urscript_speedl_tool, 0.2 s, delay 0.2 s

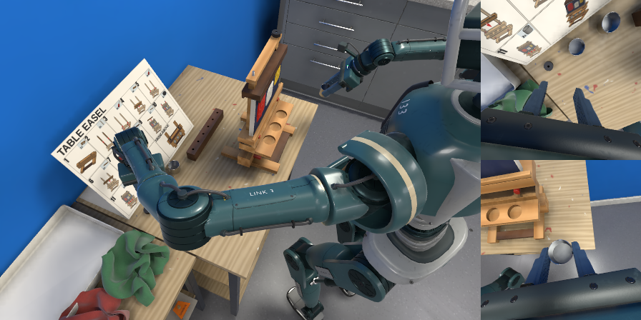R 309 750 827, -55 82 15, 26 0 97, 37. L -243 789 451, 0 100 0, 95 0 31, 45. Base. Camera 921, 1 82 57, 100 -1 0

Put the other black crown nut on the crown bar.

speedl(in_tool([0.000, 0.000, 0.000, 0.00, 0.00, 0.00]), a=5) # right
rq_move(184) # right
speedl(in_tool([0.007, -0.045, 0.093, 0.01, 0.05, -0.38]), a=5) # left
rq_move(149) # left
set_base([0.000, 0.000, 0.00])
